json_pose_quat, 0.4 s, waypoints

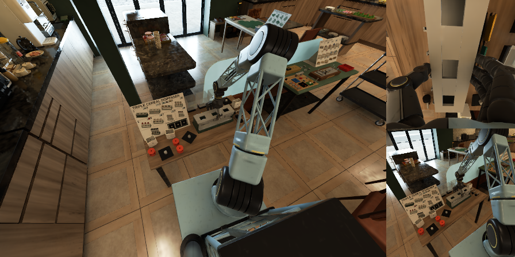R 694 -226 118, 1 0 -100, 99 11 1, 93, tips 0 -56 176, 30 60 178, 0 60 178, -30 60 178. Base. Camera 12 181 938, 57 -18 -80, -30 -96 0
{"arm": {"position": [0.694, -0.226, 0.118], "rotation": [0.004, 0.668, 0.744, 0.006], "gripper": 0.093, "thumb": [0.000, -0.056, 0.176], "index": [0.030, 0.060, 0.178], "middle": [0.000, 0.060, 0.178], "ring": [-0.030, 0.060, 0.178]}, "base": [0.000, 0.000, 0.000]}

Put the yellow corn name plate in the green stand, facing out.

{"arm": {"position": [0.668, -0.220, 0.118], "rotation": [0.003, 0.668, 0.744, 0.006], "gripper": 0.078, "thumb": [0.000, -0.033, 0.174], "index": [0.030, 0.043, 0.177], "middle": [0.000, 0.043, 0.178], "ring": [-0.030, 0.043, 0.177]}}
